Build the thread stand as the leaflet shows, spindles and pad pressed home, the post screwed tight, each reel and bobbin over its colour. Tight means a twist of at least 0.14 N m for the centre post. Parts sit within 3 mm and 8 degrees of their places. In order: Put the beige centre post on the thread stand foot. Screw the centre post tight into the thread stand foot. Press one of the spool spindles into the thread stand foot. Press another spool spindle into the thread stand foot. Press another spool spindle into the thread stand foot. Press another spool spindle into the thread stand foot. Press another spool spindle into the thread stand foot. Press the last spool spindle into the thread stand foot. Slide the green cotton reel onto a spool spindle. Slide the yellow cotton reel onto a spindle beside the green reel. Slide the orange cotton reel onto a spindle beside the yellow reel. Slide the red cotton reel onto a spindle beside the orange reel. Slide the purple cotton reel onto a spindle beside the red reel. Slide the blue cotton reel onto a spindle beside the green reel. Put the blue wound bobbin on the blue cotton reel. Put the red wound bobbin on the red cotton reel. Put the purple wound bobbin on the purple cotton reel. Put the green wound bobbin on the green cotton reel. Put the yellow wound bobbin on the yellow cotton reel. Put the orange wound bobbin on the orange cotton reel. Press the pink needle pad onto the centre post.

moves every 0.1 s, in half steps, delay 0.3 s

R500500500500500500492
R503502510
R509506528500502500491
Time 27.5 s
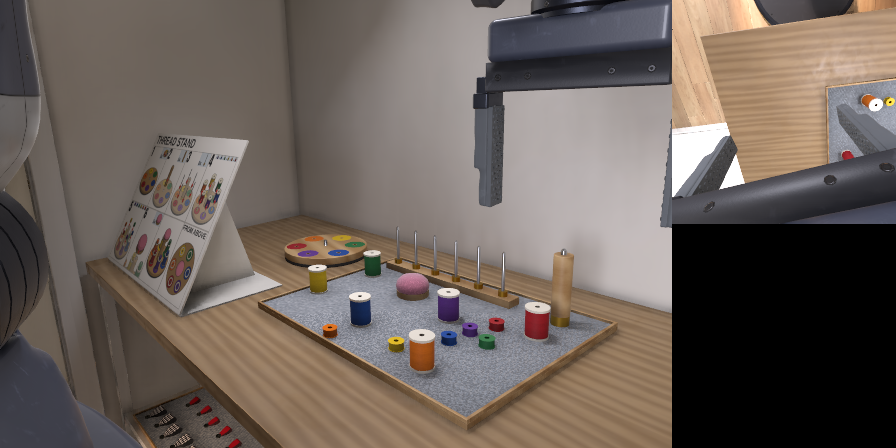C514 R539523337500600500426500567110e462434320

R516510551500504500500
R520514570500506500492
R523518580500508500500
R525520584500508500492
R525520584502508499500
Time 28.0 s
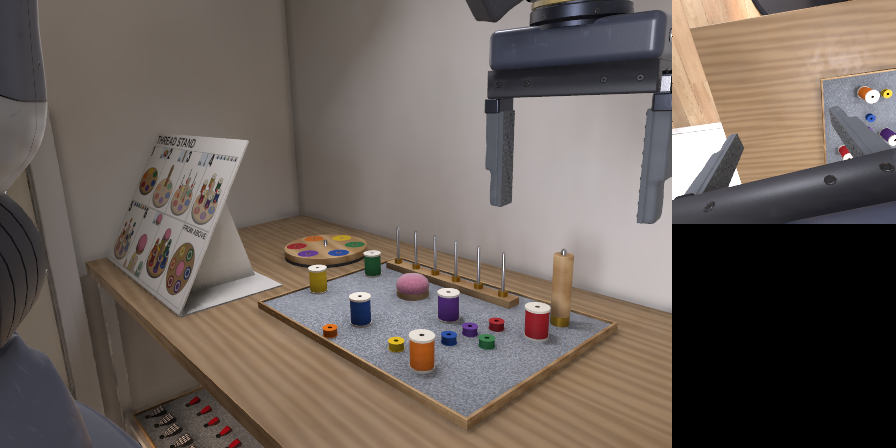C514 R541524343500600500427500569095e466435322

R525518584502508499492
R524516582502508499500
R524516582502506499493
R523516580500506500500
R524516582500508500492
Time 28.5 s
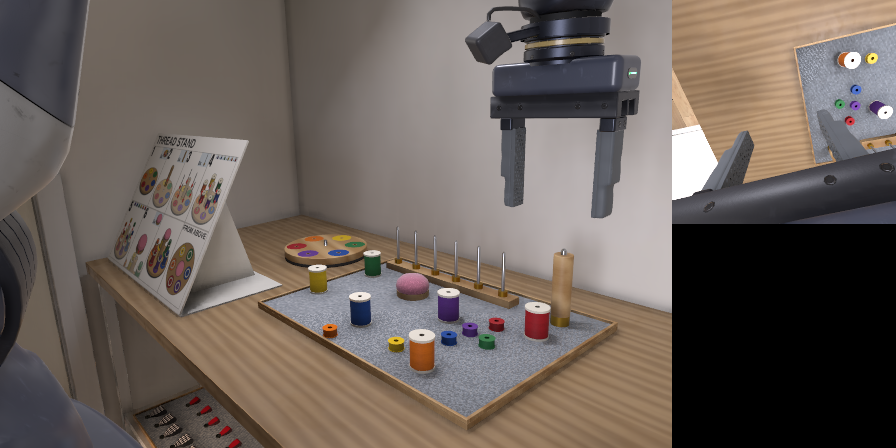C514 R548529365500600499432500574071e477440332

R521516572502506499500
R515512554503504500500
R508506531
hold
R500498500
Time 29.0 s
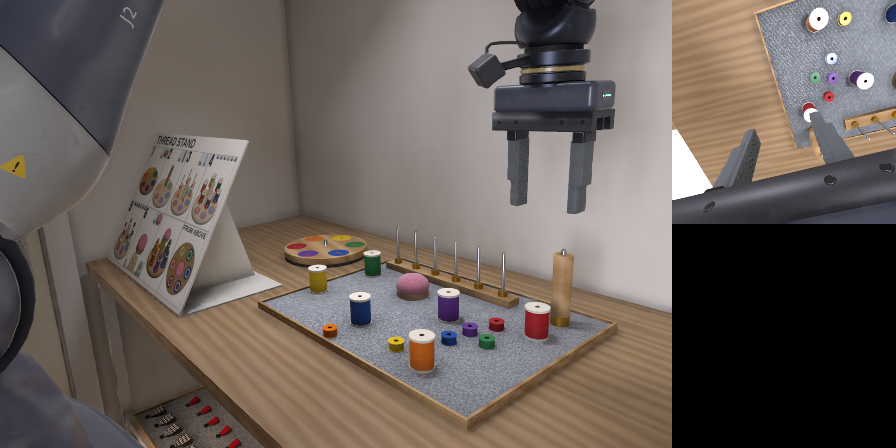C514 R555534389500600499437500578056e487449344

hold
R499498498
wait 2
R498496497
hold
R498498497
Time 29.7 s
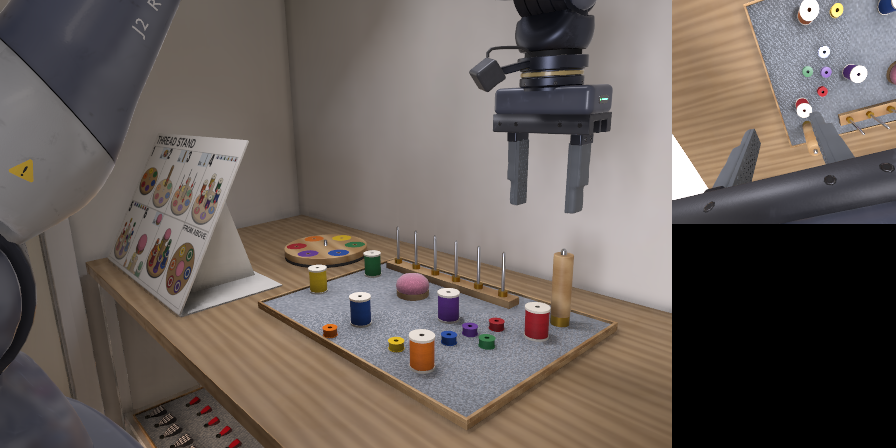C514 R556534392500600500438500578056e489452347

hold
hold
R507506510
R517516522
R527530535
R534536545
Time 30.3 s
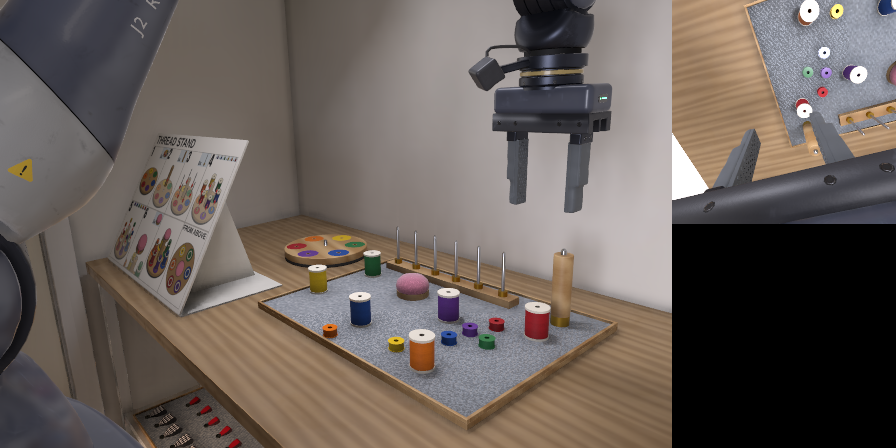C514 R556534391500600500438500578056e489451346

R536540548
R537540549
R537540549
R536538548
R531530537
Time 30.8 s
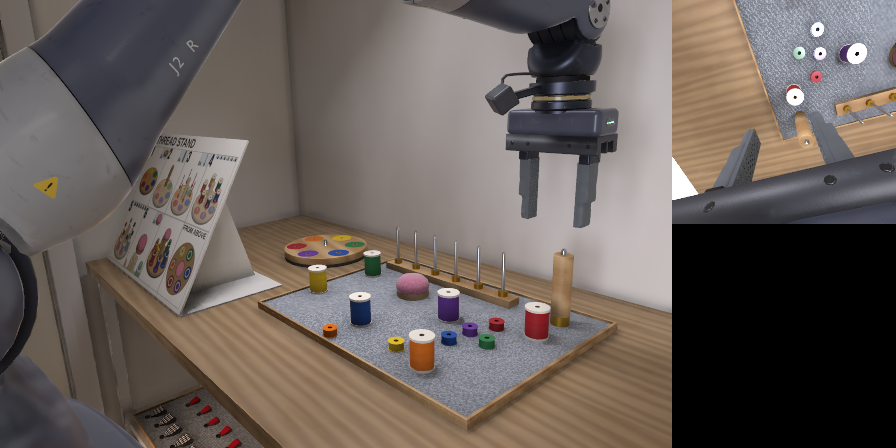C514 R564542401499600500438500578056e497462354

R519522526
R510510513
hold
hold
R499498498
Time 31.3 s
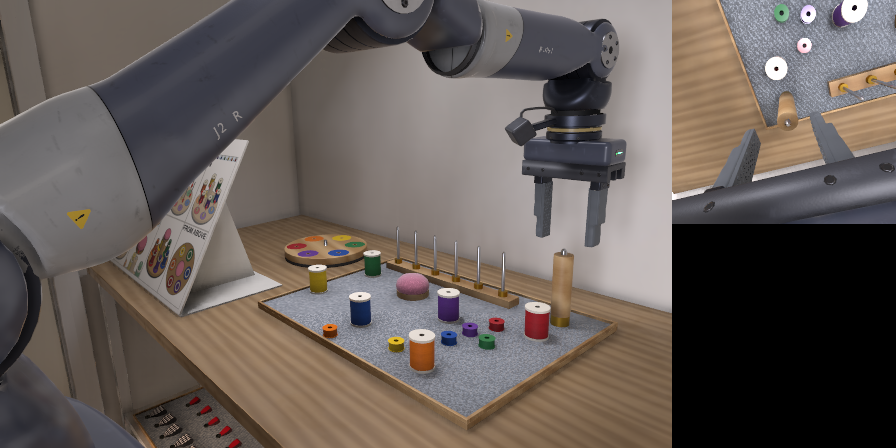C514 R572551412499600500438500578056e505480363

R499500498500500500490
R497508500
R496518498
R496530498
R495538496
R496542498
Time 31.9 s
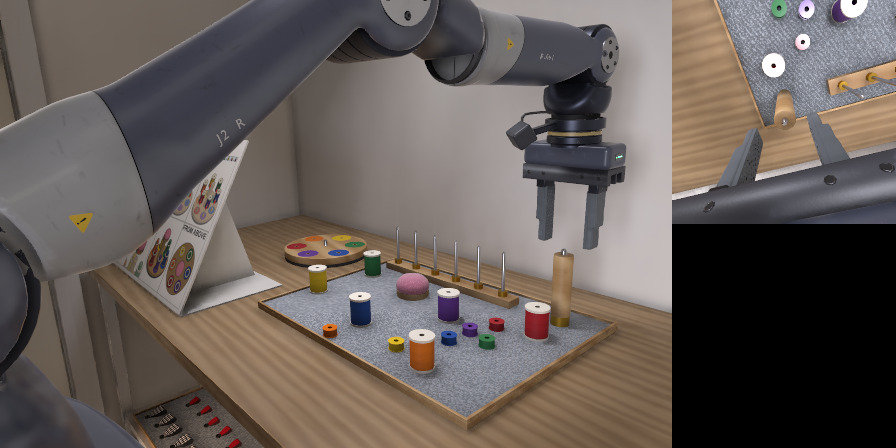C514 R573553413499600500438500578047e506481363

R499542498
R499534498
R499524498
R499510498
hold
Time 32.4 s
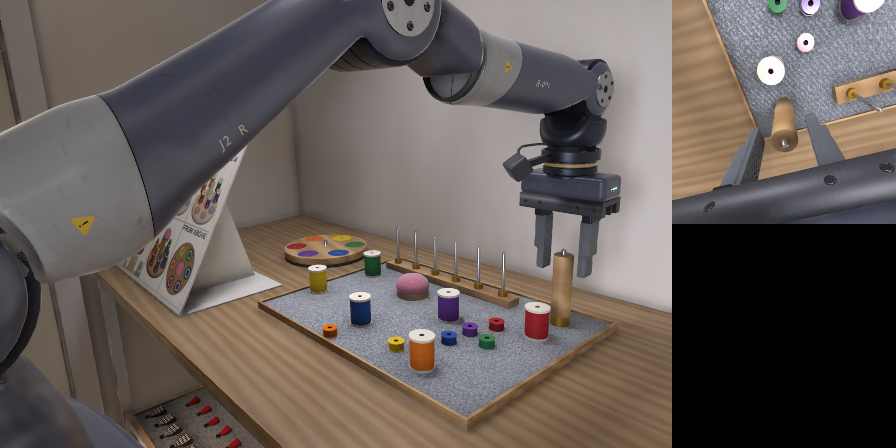C514 R572563413499600500438500578046e507484364

hold
R499498498500500500460
R499498498500500500460
R499498498500500500460
R499498498502500499464
hold
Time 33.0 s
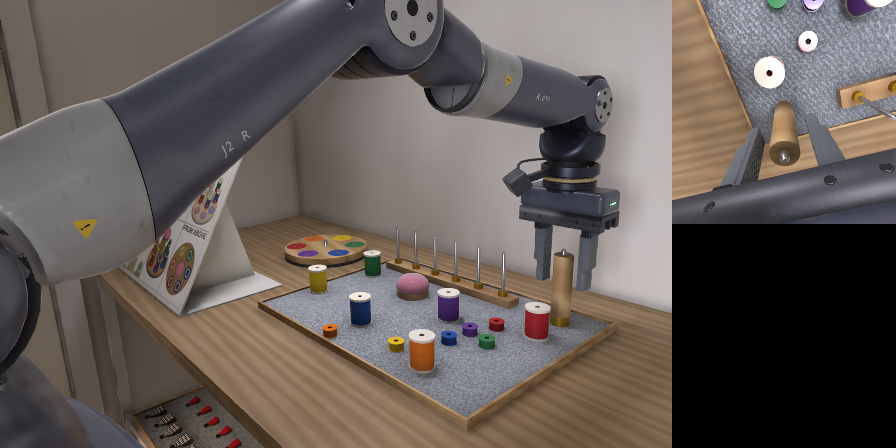C514 R572566413499600500438500578046e507485364

hold
hold
hold
R499484498
R499470498
R498458497499496498500
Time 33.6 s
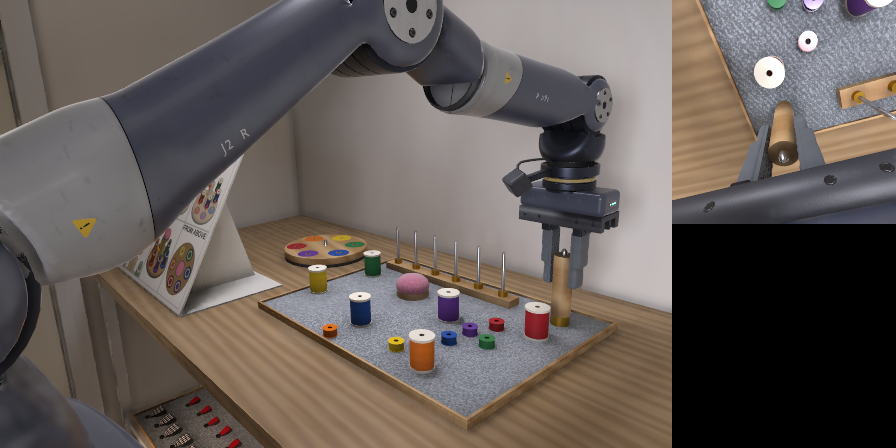C514 R572566413500600500438500578024e507484364

R494456495500490500500
R491462494500482500500
R491468492500474500500
R488476491498468501500
R487478490500468500500
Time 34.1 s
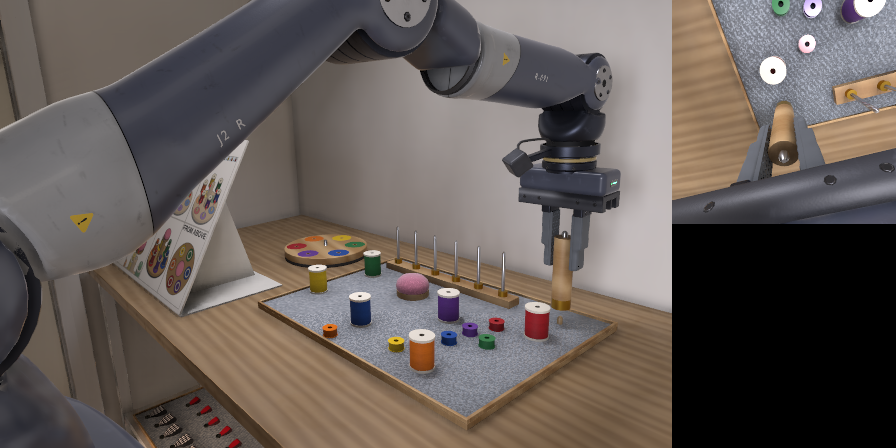C514 R572560413500600500436500577024e505481363

R488482491500474500500
R492486493500482500500
R496494495
R498496497500498500500
hold
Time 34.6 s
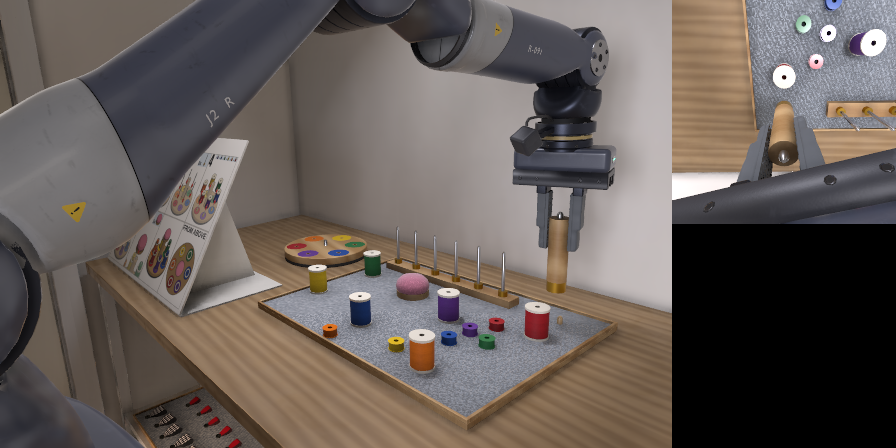C514 R569552411500600500418500557024e503475361

hold
E500498
E500485
E500460
E500428
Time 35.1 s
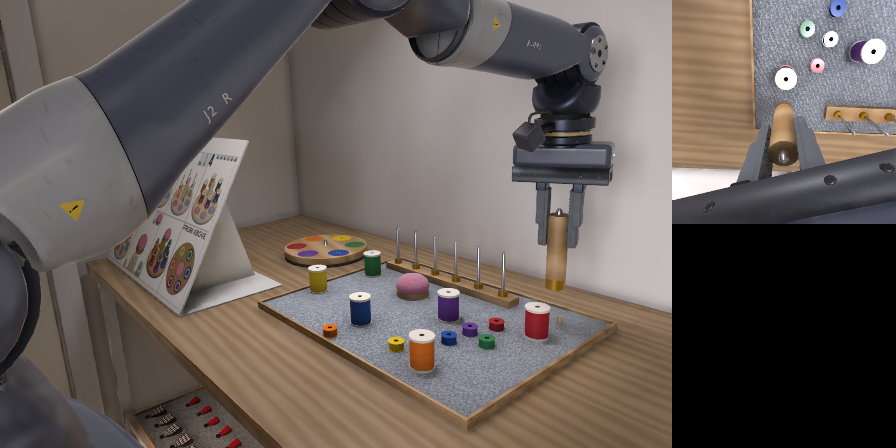C514 R569552410500600500416500554024e502474361

E500397
E500371
E500354
E500347
E500352
